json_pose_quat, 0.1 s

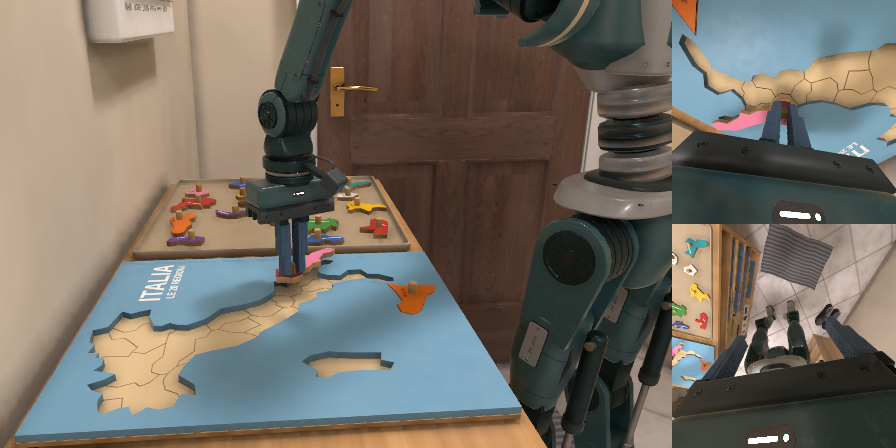R 332 -120 386, 0 0 -100, 0 -100 0, 110. L 143 561 52, 0 0 -100, 7 100 0, 10. Base. Camera -531 973 375, 77 -55 -32, -59 -81 0
{"right": {"position": [0.332, -0.120, 0.386], "rotation": [0.000, -1.000, 0.000, 0.000], "gripper": 0.110}, "left": {"position": [0.143, 0.561, 0.052], "rotation": [0.001, -0.036, -0.999, 0.002], "gripper": 0.010}, "base": [0.000, 0.000, 0.000]}

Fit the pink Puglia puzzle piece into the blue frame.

{"left": {"position": [0.143, 0.561, 0.050], "rotation": [0.001, -0.037, -0.999, 0.003], "gripper": 0.000}}
